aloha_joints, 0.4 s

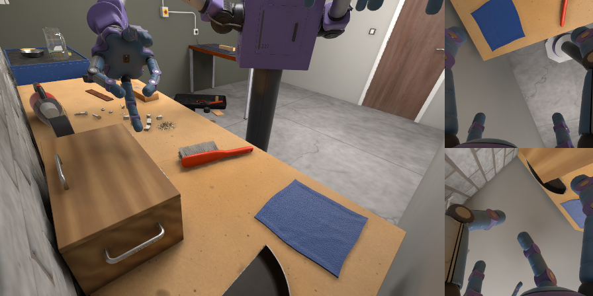R joints -26 121 94 31 28 -33, 729 -464 320, 81 45 -37, -52 85 -10, 33, tips 0 -42 179, 110 0 179, 0 10 179, -109 0 179. L joints 116 -20 2 79 -158 156, 685 -7 500, 0 0 -100, -44 -90 0, 195, tips 0 110 179, 110 0 179, 0 -110 179, -110 0 179. Camera 1196 -324 478, -84 7 -54, 5 100 5
[2.022, -0.350, 0.040, 1.373, -2.763, 2.716, 1.00, 0.000, 0.110, 0.179, 0.110, 0.000, 0.179, 0.000, -0.110, 0.179, -0.110, 0.000, 0.179, -0.455, 2.104, 1.638, 0.535, 0.480, -0.575, 0.17, 0.000, -0.042, 0.179, 0.110, 0.000, 0.179, 0.000, 0.010, 0.179, -0.109, 0.000, 0.179]

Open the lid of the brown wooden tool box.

[2.023, -0.350, 0.038, 1.372, -2.762, 2.714, 1.00, 0.000, 0.110, 0.179, 0.110, 0.000, 0.179, 0.000, -0.110, 0.179, -0.110, 0.000, 0.179, -0.299, 1.790, 1.758, 0.753, 0.197, -1.018, 0.17, 0.000, -0.043, 0.179, 0.109, 0.000, 0.179, 0.000, 0.010, 0.179, -0.109, 0.000, 0.179]
